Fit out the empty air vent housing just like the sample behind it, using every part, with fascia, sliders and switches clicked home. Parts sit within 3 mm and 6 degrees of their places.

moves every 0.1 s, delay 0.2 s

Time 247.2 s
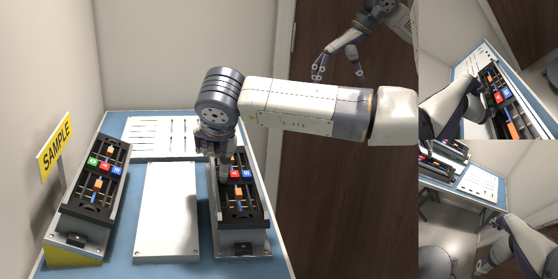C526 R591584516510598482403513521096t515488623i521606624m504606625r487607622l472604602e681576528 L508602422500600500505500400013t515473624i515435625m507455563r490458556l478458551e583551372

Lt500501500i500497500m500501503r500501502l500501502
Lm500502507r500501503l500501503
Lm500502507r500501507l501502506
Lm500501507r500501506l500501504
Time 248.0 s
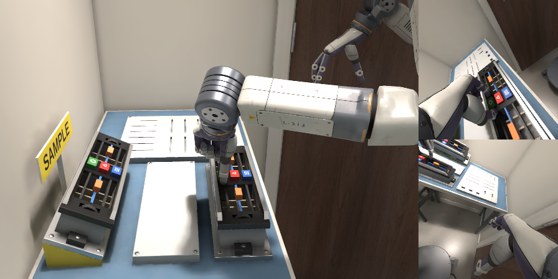C526 R591584516510598482403513521096t515488623i521606624m504606625r487607622l472604602e681576528 L508602422500600500505500400018t515476624i515430625m507457571r490460564l478460557e583551372

Lm500499502r500500502l501501502
Ll501500501
Ll500500501
Ll500500501
L501496499
L501488499
L503483494
L505483485
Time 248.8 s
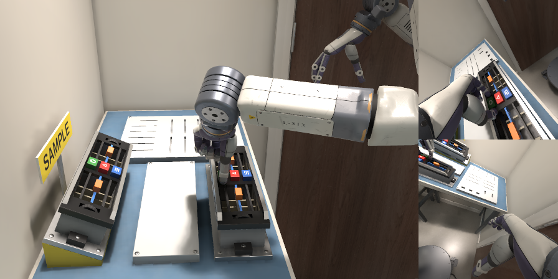C526 R591584516510598482403513521096t515488623i521606624m504606625r487607622l472604602e681576528 L508602422500600500505500400018t515476624i515429626m507456574r490460566l479461560e583551372

L509489476
L512495469
L512499469
L510500473
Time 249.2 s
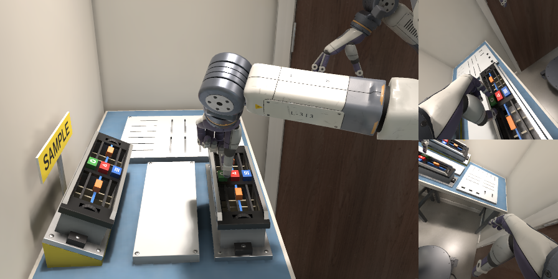C526 R591584516510598482403513521096t515488623i521606624m504606625r487607622l472604602e681576528 L510596416500600500505500400018t515476624i515429626m507456574r490460566l479461560e586548369

L506500482
hold
L501501498
hold
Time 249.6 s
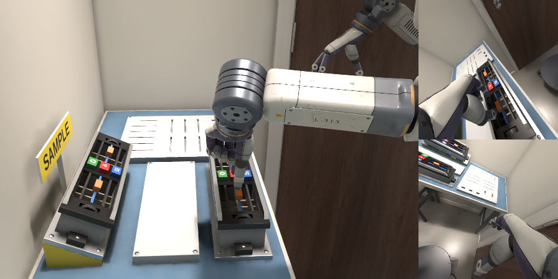C526 R591584516509598482403513521096t515488623i521606624m504606625r487607622l472604602e681576528 L514595406500600500505500400018t515476624i515429626m507456574r490460566l479461560e591545367

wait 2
Lt515495500i500492501m499501504r500500501
Lt540475492i501463496m498491530r500502514l500501506
Lt550455477i506442483m496449551r496477546l497492529
Lt535441461i506445475m497404531r493426548l487458543
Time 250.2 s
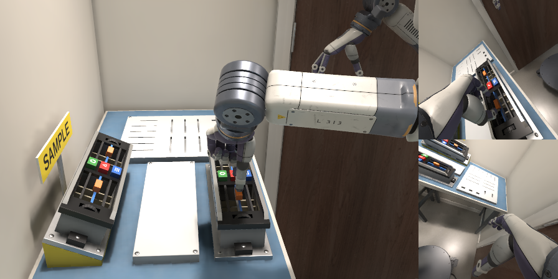C526 R591584516510598482403513521096t515488623i521606624m504606625r487607622l472604602e681576528 L515596405500600500505500400018t519475624i515428626m506457575r490460566l479461560e592545367

Lt501441455i509466478m500406498r492396512l480425523
Lt488462471i507484487r496420484l482430498
Lt491485488i505495496r500474487l494466489
Lt499502502i498510509m500499500r501499498l500491493
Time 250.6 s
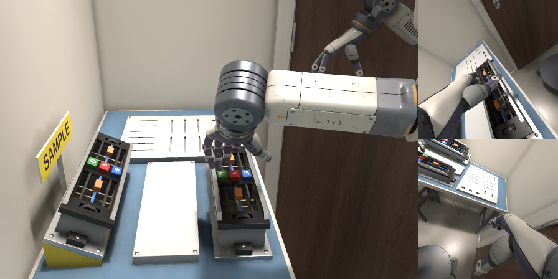C526 R591584516510598482403513521096t515488623i521606624m504606625r487607622l472604602e681576528 L515596405500600500505500400033t570414587i522364604m503369620r483391620l465421605e592545367

Lt497515511i491539526m499535517r501521513l502505503
Lt488528514i491570527m500585506r504569510l507538511
Lt476539507i496579513m502593470r506592477l515571492
Lt468541495i499551501m503562453r506570451l515565466
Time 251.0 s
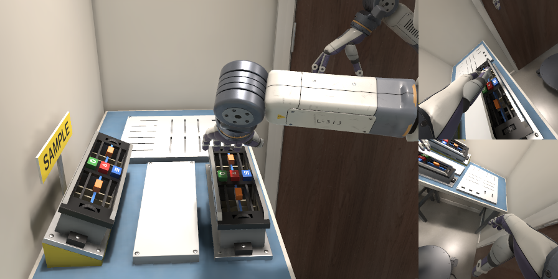C526 R591584516510598482403513521096t515488623i521606624m504606625r487607622l472604602e681576528 L515596405500600500505500400021t559403580i522372612m504361615r483367608l460386593e592545367

Lt477530493r503528454l518532461
Lt487517496i500505499l506505475
Lt493504496i500501500m500501494r500500494
L500501500t496502497i500503499l500500496
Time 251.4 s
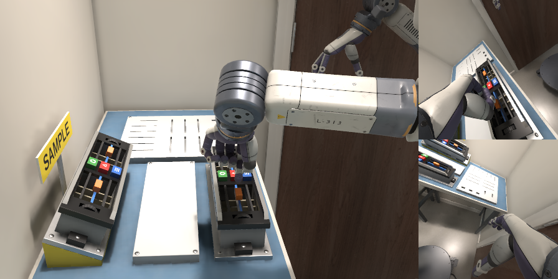C526 R591584516510598482403513521096t515488623i521606624m504606625r487607622l472604602e681576528 L515596405500600500505500400000t530449585i517450625m506455581r490460573l477461570e592545367

L500506500t497501498r500500499
L500511500
L500513500t499500499
L500512499
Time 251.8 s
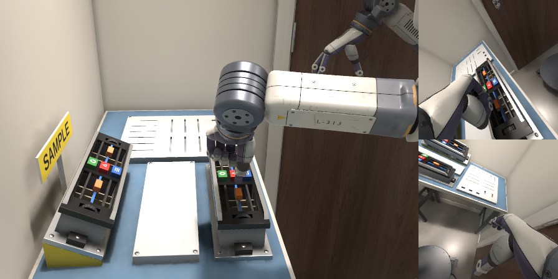C526 R591584516510598482403513521096t515488623i521606624m504606625r487607622l472604602e681576528 L515596405500600500505500400000t522456581i517452625m506456575r490460567l477461560e592545367

L499510498
L499509497
L499512495
L498515494
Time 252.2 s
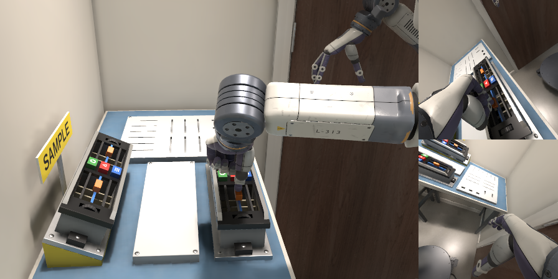C526 R592584516509598482403513521096t515488623i521606624m504606625r487607622l472604602e681576528 L514600405500600501505501400000t521456580i517454624m506456575r490460566l477462560e591547368

Li500497501
L499514494
L500508496
L501502499
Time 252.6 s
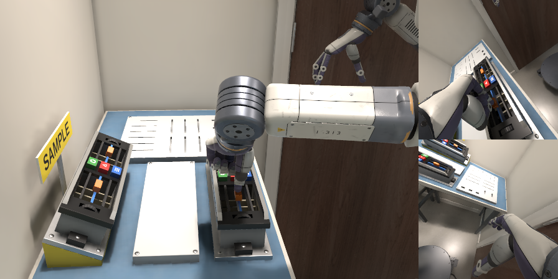C526 R592584517509598481403513521096t515488623i521606624m504606625r487607622l472604602e681576528 L514601405499600501505501400000t521456580i518454624m506456575r490460566l477462560e591547369

L501495503i499496501
L500490509
L499490521i499497501
L499495532i499498501
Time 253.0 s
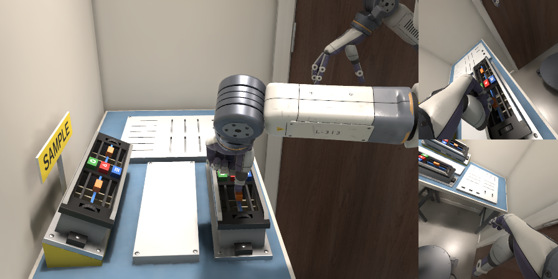C526 R591584516510598482403513521096t515488623i521606624m504606625r487607622l472604602e681576528 L514600405500600500505500400000t521456580i518453624m506456575r490460566l477462560e591547368

L498499541i500499500
L497500543
L496500544
L497500543i500502500
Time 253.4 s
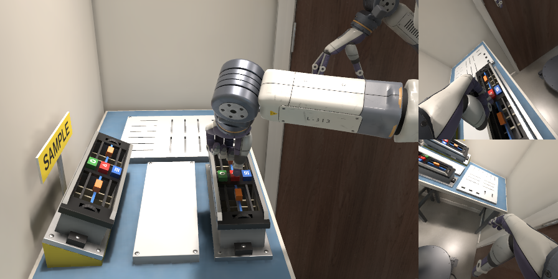C526 R591584516509598482403513521096t515488623i521606624m504606625r487607622l472604602e681576528 L514598416500600500505500400000t521456580i517452625m506456575r490460566l477462560e589548369

L498500537
L499501529
L499505518i500499500
L499510508
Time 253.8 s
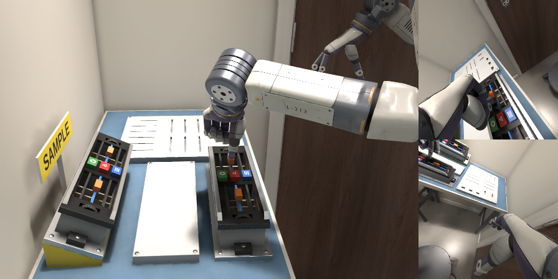C526 R591584516510598482403513521096t515488623i521606624m504606625r487607622l472604602e681576528 L513598433500600500505500400000t521456580i517453624m506456575r490460566l477462560e583552373

L500512501
L500511498
L499512495i499496502
L498515494i499495502
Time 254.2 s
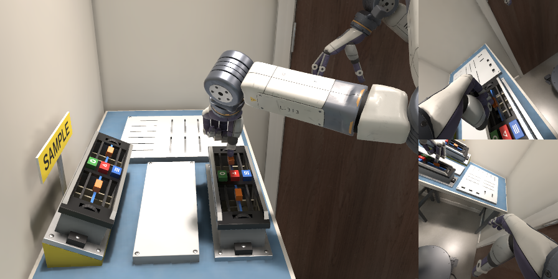C526 R591584516510598482403513521096t515488623i521606624m504606625r487607622l472604602e681576528 L512600438500600500505500400000t521456580i518454623m506456575r490460566l477462560e581554375

L498515494499499499500i499496502
hold
Li499493502
Li498491503
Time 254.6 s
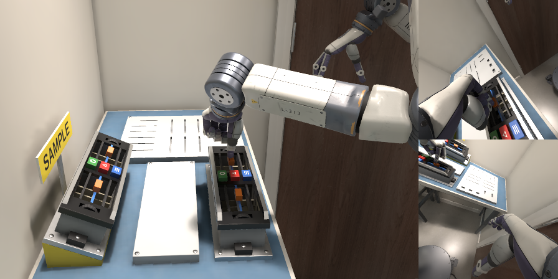C526 R592584516509598481403513521096t515488623i521606624m504606625r487607622l472604602e681576528 L512601438499600501506501400000t521456580i518457622m506456575r490460566l477462560e581554375

Li498489504
L500510496i498488505
L501504498i498487505
L501498499i498486504
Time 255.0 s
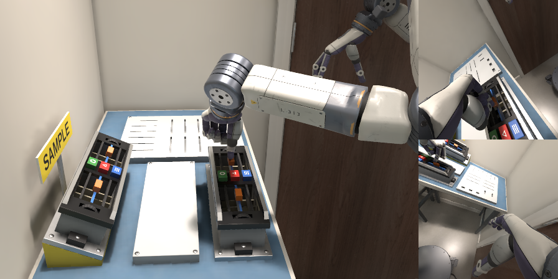C526 R592584516509598481403513521096t515488623i521606624m504606625r487607622l472604602e681576528 L512601438500600501506501400000t521456580i519460621m506456575r490460566l477462560e581554375

L499492497e501499500
L497489491
L494492479i499498501
L492497469i500501500
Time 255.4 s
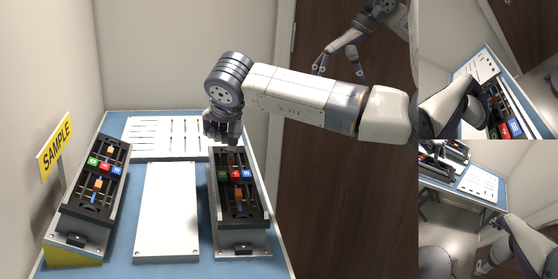C526 R591584516510598482403513521096t515488623i521606624m504606625r487607622l472604602e681576528 L512600437500600500506500400000t521456580i517451625m506456575r490460566l477462560e581554375

L491500466
L492503471i500502499
L494507481
L497510490
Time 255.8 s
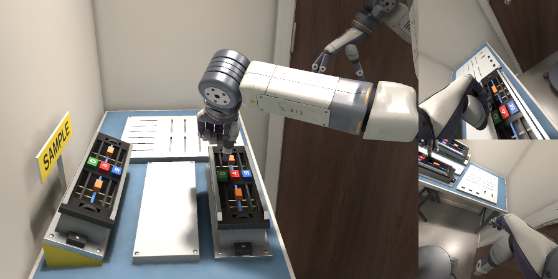C526 R591584516509598482403513521096t515488623i521606624m504606625r487607622l472604602e681576528 L510598427500600500506500400000t521456580i517451625m506456575r490460566l477462560e582551372

L499510494
L500510496i500498501
L501511495i500498501
L500514495
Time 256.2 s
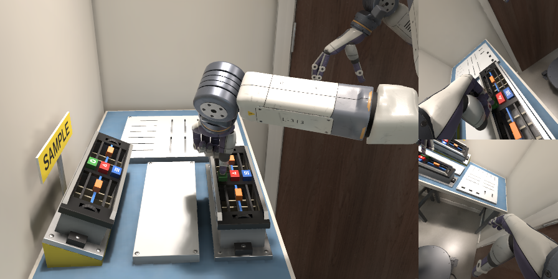C526 R591584516509598482403513521096t515488623i521606624m504606625r487607622l472604602e681576528 L508600421500600500506500400000t521456580i518454624m506456575r490460566l477462560e582551372

Li499498501
L500510497
L500504499i499497501
L502497500
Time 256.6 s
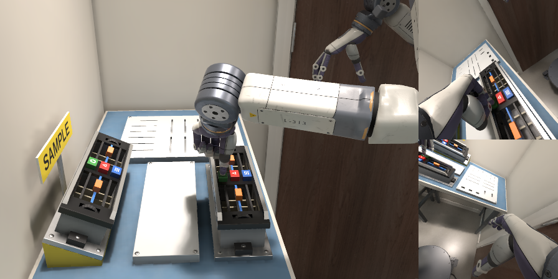C526 R592584516509598481403513521096t515488623i521606624m504606625r487607622l472604602e681576528 L508601421500600501506501400000t521456580i518454624m506456575r490460566l477462560e582551372

L508492501i499497501
L514492502
L517498502i500501500
L513506501
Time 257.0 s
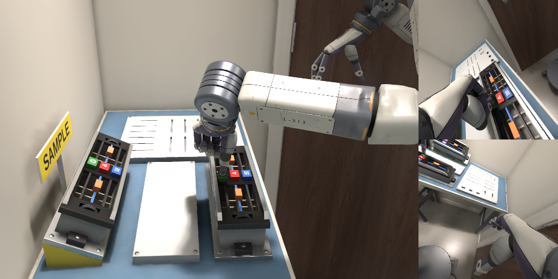C526 R591584516510598482403513521096t515488623i521606624m504606625r487607622l472604602e681576528 L509600421500600500506500400000t521456580i517451625m506456575r490460566l477462560e584551372

L506511499
L501511497
L500512496
L500514495
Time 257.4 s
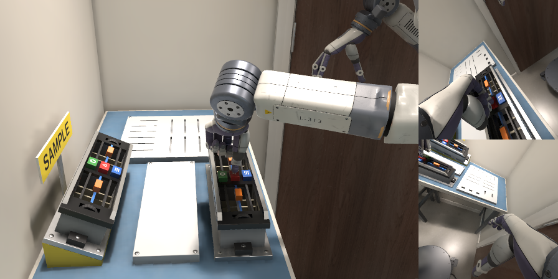C526 R592584516509598482403513521096t515488623i521606624m504606625r487607622l472604602e681576528 L514600422500600500506500400000t521456580i517453624m506456575r490460566l477462560e588551371

hold
L499510495
L499504498
L502498500i500498501
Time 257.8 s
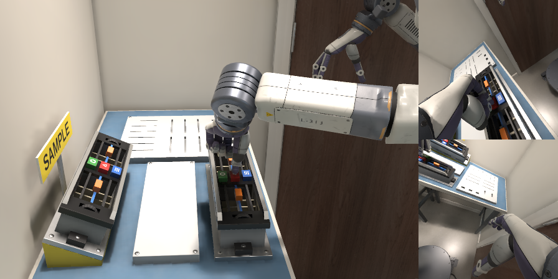C526 R592584517509598481403513521096t515488623i521606624m504606625r487607622l472604602e681576528 L514601422499600501506501400000t521456580i518454624m506456575r490460566l477462560e588551372

L508493501
L513492502i500498500
L516498502i499500500
L513505501i500499500
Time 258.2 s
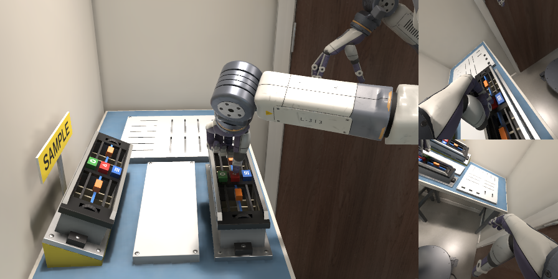C526 R591584516510598482403513521096t515488623i521606624m504606625r487607622l472604602e681576528 L515600422500600500506500400000t521456580i517452625m506456575r490460566l477462560e589550371

L506510498
L501511497i500499500
L500512496
L500513495i499498501
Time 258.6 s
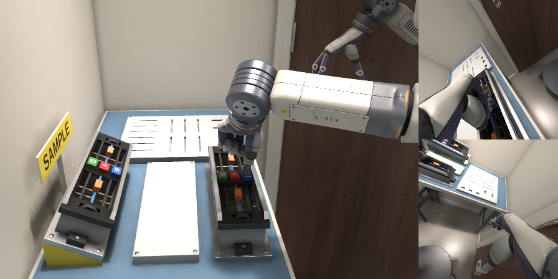C526 R592584516509598482403513521096t515488623i521606624m504606625r487607622l472604602e681576528 L520600422500600500506500400000t521456580i518454624m506456575r490460566l477462560e594550371

Li499495502
Li499497501
L499513495
Li499496501
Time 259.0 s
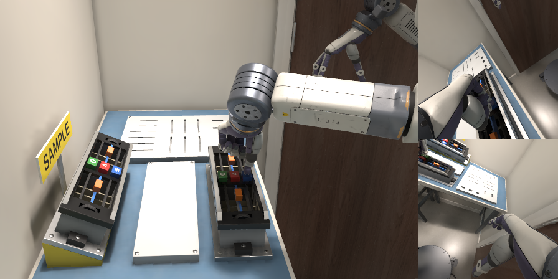C526 R592584517509598481403513521096t515488623i521606624m504606625r487607622l472604602e681576528 L520601422499600501506501400000t521456580i518455624m506456575r490460566l477462560e594550371

L499512495i499497501
L499507496i499495502
L499500499
L499491500
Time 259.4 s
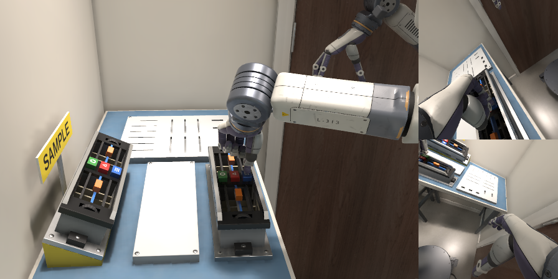C526 R592584516509598481403513521096t515488623i521606624m504606625r487607622l472604602e681576528 L520601422500600501506501400000t521456580i518454624m506456575r490460566l477462560e594550371

L499480502
L502468506i500499500
L505462512i500501500
L509463523i500501500
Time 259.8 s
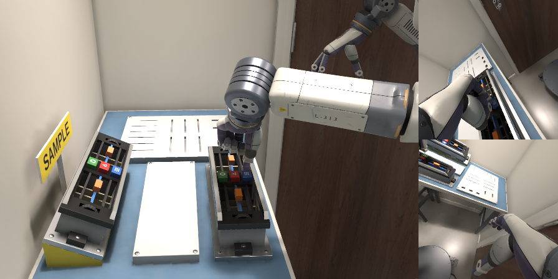C526 R591584516510598482403513521096t515488623i521606624m504606625r487607622l472604602e681576528 L520597422501600500506500400000t521456580i517451625m506456575r490460566l477462560e594549370

L511468534
L513474540
L514479539
L512484532
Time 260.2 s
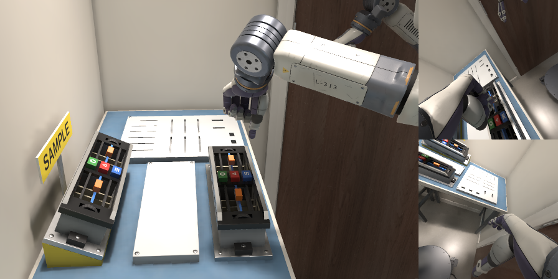C526 R591584516509598482403513521096t515488623i521606624m504606625r487607622l472604602e681576528 L523583430500600500506500400000t521456580i517452624m506456575r490460566l477462560e591547368

L509487525
L506493514
hold
L500500501
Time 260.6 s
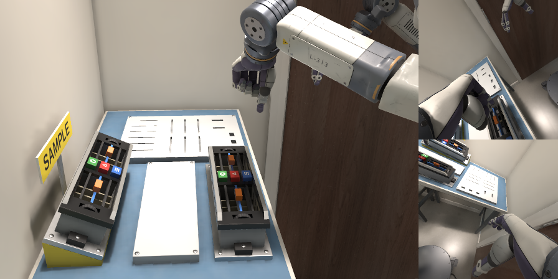C526 R591584516510598482403513521096t515488623i521606624m504606625r487607622l472604602e681576528 L528576444500600500506500400000t521456580i517453624m506456575r490460566l477462560e586548369

hold
L500500500500501500500
hold
hold
hold
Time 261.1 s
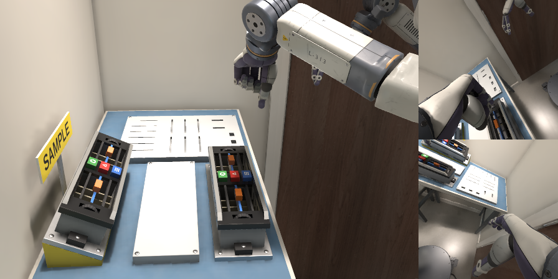C526 R591584516510598482403513521096t515488623i521606624m504606625r487607622l472604602e681576528 L528575445500600500506500400000t521456580i517453624m506456575r490460566l477462560e585548369

hold
hold
hold
hold
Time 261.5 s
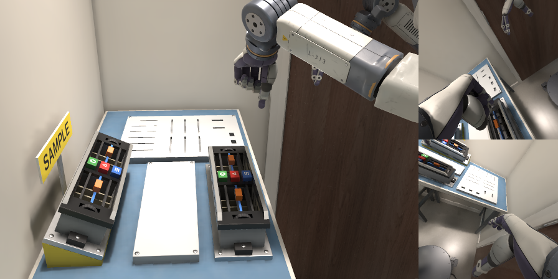C526 R591584516510598482403513521096t515488623i521606624m504606625r487607622l472604602e681576528 L528575445500600500505500400000t521456580i517453624m506456575r490460566l477462560e585548369

hold
hold
hold
hold
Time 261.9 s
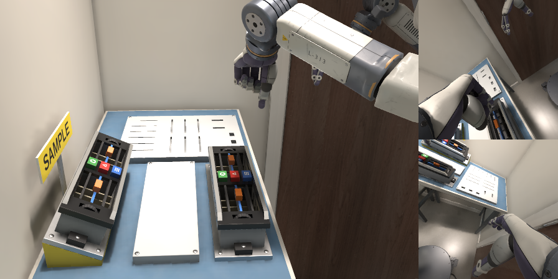C526 R591584516510598482403513521096t515488623i521606624m504606625r487607622l472604602e681576528 L528575445500600500505500400000t521456580i517453624m506456575r490460566l477462560e585548369

done
